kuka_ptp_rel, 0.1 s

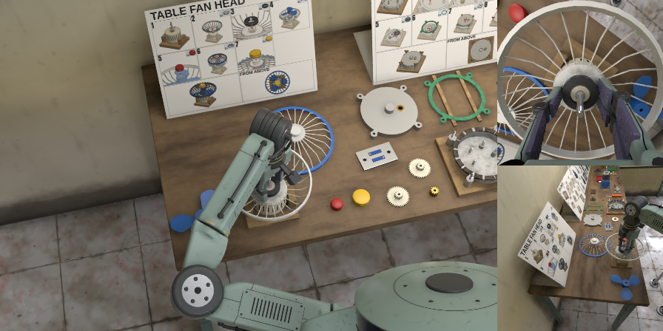R joints -73 101 79 114 -104 -96 -73, 649 114 110, 0 0 -100, -51 86 0, 52. Torso joints 618. Base. Camera -34 299 1488, 47 -9 -88, -22 -97 -2

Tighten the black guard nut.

PTP_REL {A1 0.23, A2 -1.03, A3 -0.61, A4 -0.05, A5 0.60, A6 -1.01, A7 12.85}
GRIP(44.0)
